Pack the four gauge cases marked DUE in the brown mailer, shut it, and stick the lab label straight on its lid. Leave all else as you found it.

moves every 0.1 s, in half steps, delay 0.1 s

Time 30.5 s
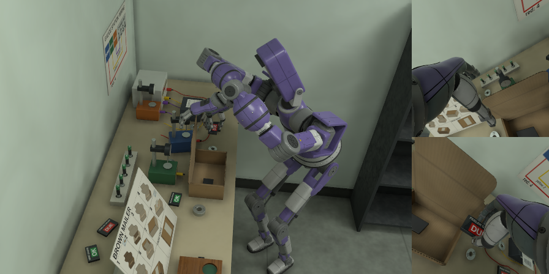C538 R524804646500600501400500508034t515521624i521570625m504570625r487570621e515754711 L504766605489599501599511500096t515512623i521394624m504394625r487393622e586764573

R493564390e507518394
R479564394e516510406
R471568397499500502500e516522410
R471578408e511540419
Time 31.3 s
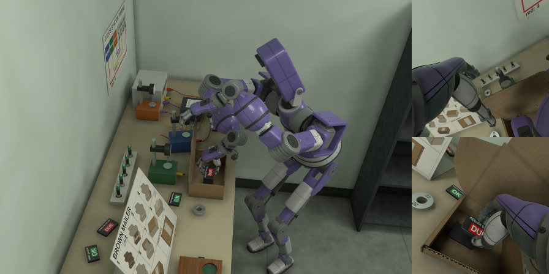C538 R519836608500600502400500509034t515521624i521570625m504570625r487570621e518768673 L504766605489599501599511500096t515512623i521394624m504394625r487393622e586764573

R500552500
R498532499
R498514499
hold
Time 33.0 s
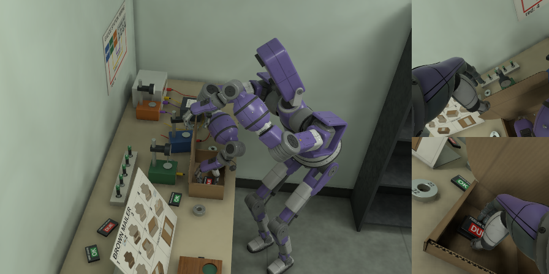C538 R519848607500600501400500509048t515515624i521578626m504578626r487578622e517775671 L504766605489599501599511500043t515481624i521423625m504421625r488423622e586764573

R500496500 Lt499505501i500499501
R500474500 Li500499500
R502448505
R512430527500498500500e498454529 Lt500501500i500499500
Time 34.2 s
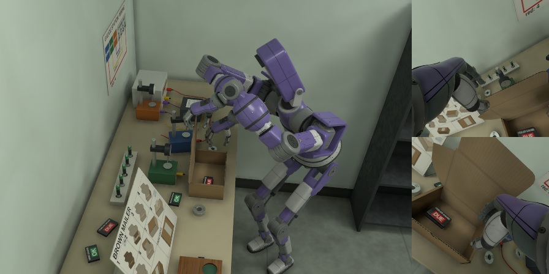C538 R529813638498600499400498492048t515516624i521578626m504578626r487578622e515755703 L504766605489599501599511500040t515481624i521425626m504425625r488425622e586764573

R455418585503482499500 L497514521498508503500
R442420580501480498500 L496522528499510506500
R430424576500478500500e519550609 L496528532499510506500
R420428572500480500500 L496534537500514509500
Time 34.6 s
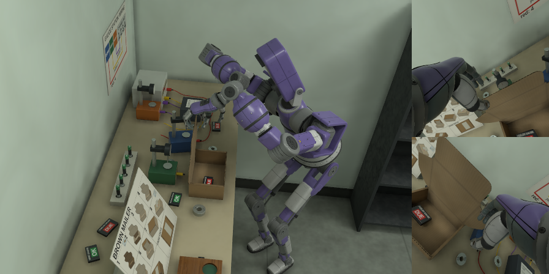C538 R520795656498600499402498478048t515516624i521578626m504578626r487578622e518756732 L504769609486599501599514495040t515481624i521425626m504425625r488425622e586766572

R414434568502480501500e516548566 L495542538499516511500
R411436565502480501500e514540549 L496544532499514511500
R409440564502480501500e513528537 L497542521499510506500
R406444566502480501500e514516528 L499540511501506503500
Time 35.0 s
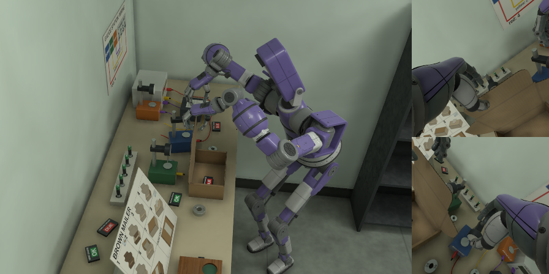C538 R502780671498600499407498464048t515516624i521578626m504578626r487578622e522767748 L502777617479598501597521485040t515481624i521425626m504425625r488425622e585773570

R404448570502480501500e512508520 L500534504
R405462575500482500500 L500522500
R411484581500482500500
R419518588502482501500
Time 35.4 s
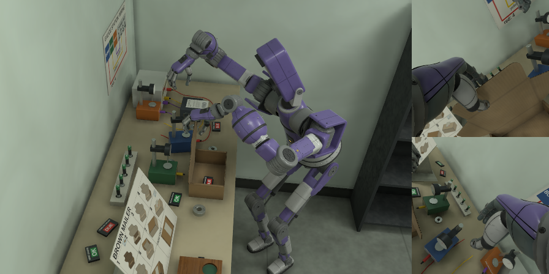C538 R485770684499600499412499452048t515516624i521578626m504578626r487578622e524769752 L502784618478597502596522483040t515481624i521425626m504425625r488425622e586778569

R427548590502484501500
R435564592502486501500
R438566594502488501500 L500500500
R442560582501492503500
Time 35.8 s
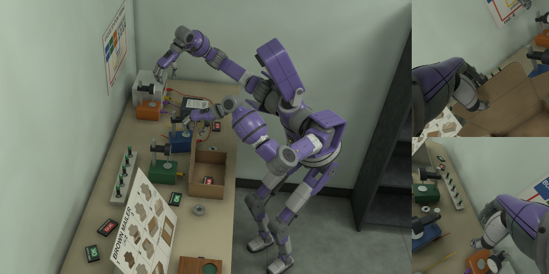C538 R466778706500600500420500441048t515516624i521578626m504578626r487578622e527776758 L502784618478597502596522483040t515481624i521425626m504425625r488425622e586778569

R447554569
R468534541500498500500
R489510515
hold
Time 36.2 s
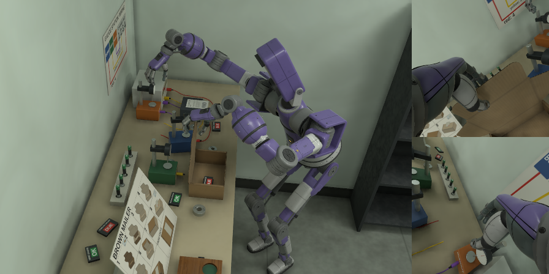C538 R456789720500600499422500437048t515516624i521578626m504578626r487578622e529780761 L502784618478598502596522483040t515481624i521425626m504425625r488425622e586778569

hold
hold
hold
Lt500495500i500506500m500505500r500505500
hold
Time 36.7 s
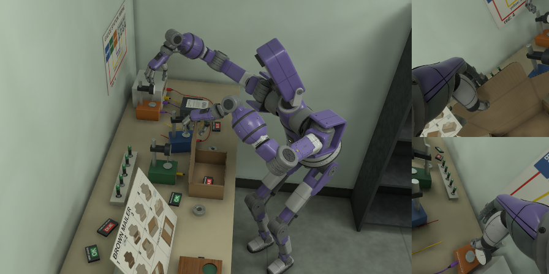C538 R455788720500600499422500437048t515516624i521578626m504578626r487578622e529780761 L502784618478598502596522483040t515481624i521425626m504425625r488425622e586778569

Lt500495500i500506500m500505500r500505500
Lt500496500i500506500m500505500r500505500
Lt500496500i500506500m500505500r500505500
Lt500496500i500506500m500505500r500505500
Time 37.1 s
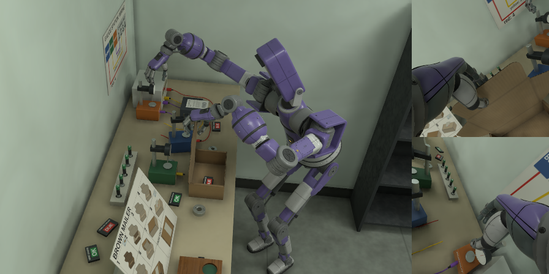C538 R455788720500600499422500437048t515516624i521578626m504578626r487578622e529780761 L502784618478598502596522483028t515475624i521433626m504432625r488431622e586778569

Lt500496500i500506500m500505500r500505500
Lt500496500i500506500m500505500r500505500
Lt500496500i500506500m500505500r500505500
Lt500495500i500506500m500505500r500505500
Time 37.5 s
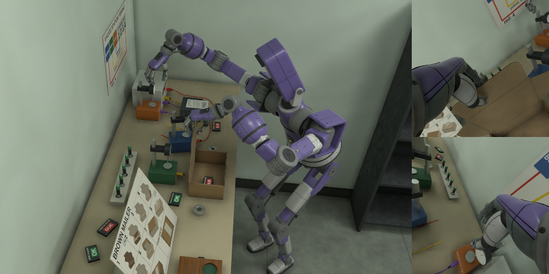C538 R455788720500600499422500437048t515516624i521578626m504578626r487578622e529780761 L502784618478598502596522483017t515471624i521440626m504437625r488437622e586778569

Lt500495500i500507500m500505500r500505500
Lt500495500m500505500r500505500
Lt500495500i500504499m500505500r500505500
Lt500497500m500505500r500505500
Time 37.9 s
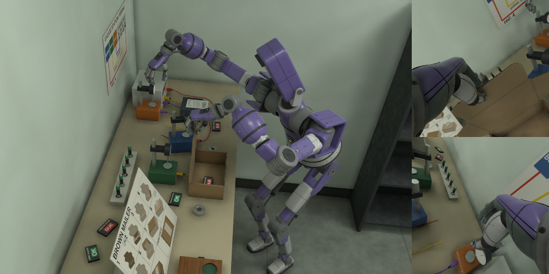C538 R455788720500600499422500437048t515516624i521578626m504578626r487578622e529780761 L502784618478598502596522483004t515465625i521447626m504444626r488444622e586778569

L503502499501500507500t501487495i499511496m500503498r500508500
L509504500502500522500t503475488i498518492m500505496
L514506499503500531500t504466481i497524488m501508494
L516508500503500536500t504467483m501507496r501507496
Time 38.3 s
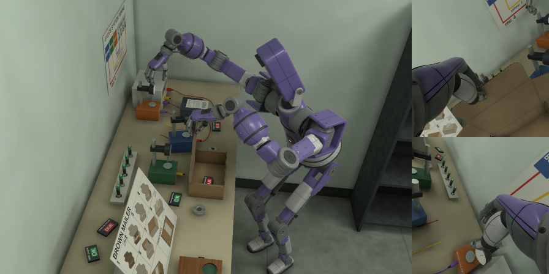C538 R455788720500600499422500437048t515516624i521578626m504578626r487578622e529780761 L502784618474597502595526483000t515462624i521449626m504448625r487450622e588780566

L513508501503500536500t504467483i497524488r502508496
L512512500504500534500
L512514500503500536500
L512518500503500536500e535558483
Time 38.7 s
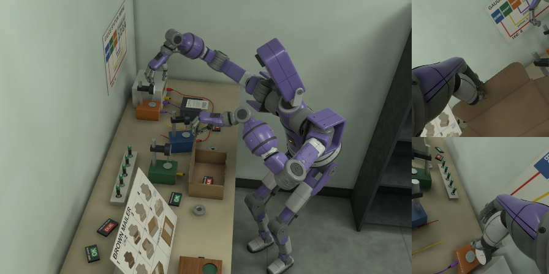C538 R456788720500600499422500437048t515516624i521578626m504578626r487578622e529780761 L505785618448585504584552484000t516461624i521449626m505449624r487451623e595789560

L512520500505502537500e537564487
L512524500506502535500
L514528499506500535500
L514530499503500536500
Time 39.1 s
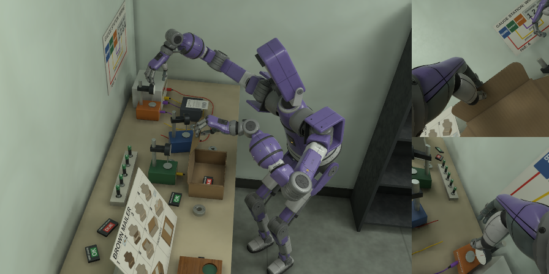C538 R456788720500600499422499437048t515516624i521578626m504578626r487578622e529780761 L507786618427568507567573485000t516461623i521449626m505449624r487451623e603802557

L515532497504500534500
L515534497506500535500
L514540499506500535500
L514546499504498534500m499506498r502509495
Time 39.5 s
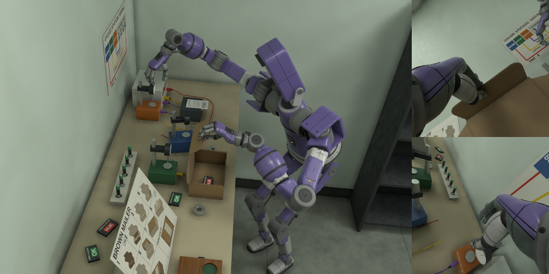C538 R456788720500600499422499437048t515516624i521578626m504578626r487578622e529780761 L511790617412547509545588487000t516461623i521449626m505449624r487451623e611821560

L512542500503498527500e543588547
L505528498e524546527
Lm501505498r501507496
L496508500
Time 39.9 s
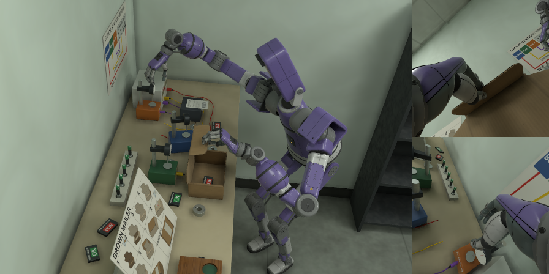C538 R456788720500600499422499437048t515516624i521578626m504578626r487578622e529780761 L514795617405529509528595488000t516461624i520449626m504450624r488452622e619837567

hold
L500500500500500500500
hold
hold
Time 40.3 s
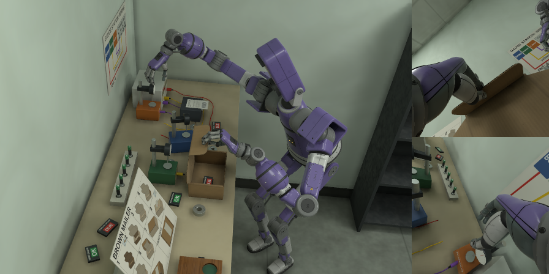C538 R456788720500600499422500437048t515516624i521578626m504578626r487578622e529780761 L514795617404528509527595488000t516461624i520449626m505450624r488452622e619838567

hold
Lt503471487i498522490m500504498r501506497
Lt501486495i499510496m500502499r500503499
Lt500500499i500499500m500499500r500499500
Lt500500499
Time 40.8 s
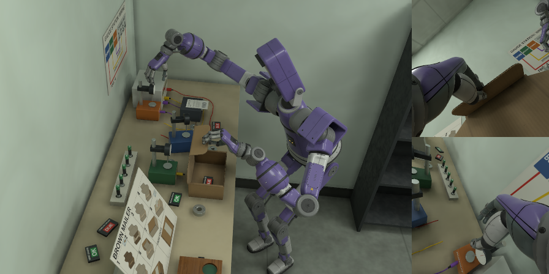C538 R456788720500600499422500437048t515516624i521578626m504578626r487578622e529780761 L514795617404528509527596488000t516462624i520449626m505450624r487452622e619837567

Lt500501499i500495501m500498500r500498500
Lt500501500i500496501m500497500r500497500
Lt500503500i500495500m500496500r500496500
Lt500508501i500486499m500490501r501490500
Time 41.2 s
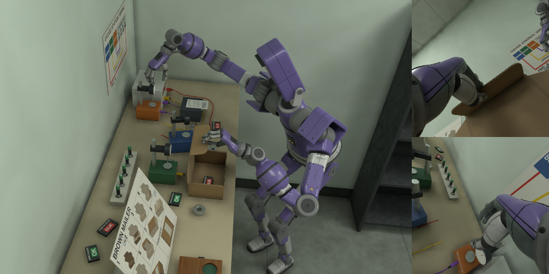C538 R456788720500600499422500437048t515516624i521578626m504578626r487578622e529780761 L514795617404528509527596488003t515464624i520447626m505446624r487449622e619837567

Lt500513501i500481497m500486501r501486500
Lt500515501i500474494m500487500r499483500
Lt500510500i501481497m500487500r500487499
Lt500504500i501495501m499488499r500490499
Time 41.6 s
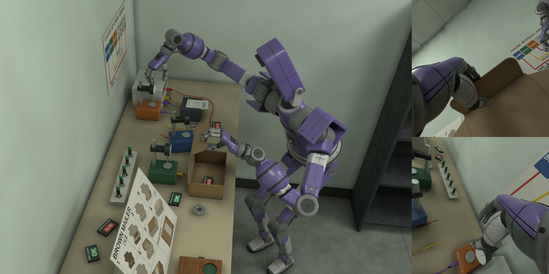C538 R455788720500600499422500437048t515516624i521578626m504578626r487578622e529780761 L514795617405529509527595488032t515477625i520428624m504432625r488433622e619838567

Li500505503
Li500507502m500499500
Lm500503501
L501506498502500497500i500504500m500504501r500501500
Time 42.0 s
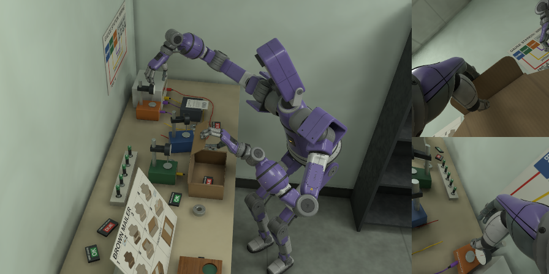C538 R456788720500600499422500437048t515516624i521578626m504578626r487578622e529780761 L514796617405529509528595488043t515481625i521423625m504422625r488423621e619838568

L503514499503498490500r500502500
L507516499505498487500i500504500
L509514500504498489500
L510514499504498489500
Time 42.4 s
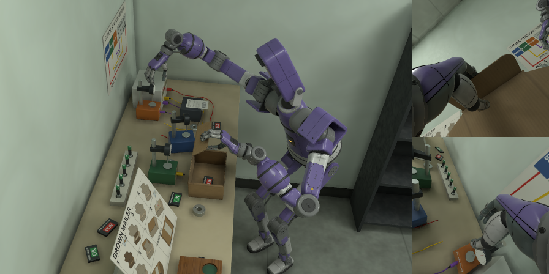C538 R455788720500600499422500437048t515516624i521578626m504578626r487578622e529780761 L515798617407535509534594491041t515481625i521425626m504425626r488425621e620836566

L510514499504498489500
L508514498504498489500i500504500m500501500
L508514498503498486500
L507512499503498483500i500504499m501502499
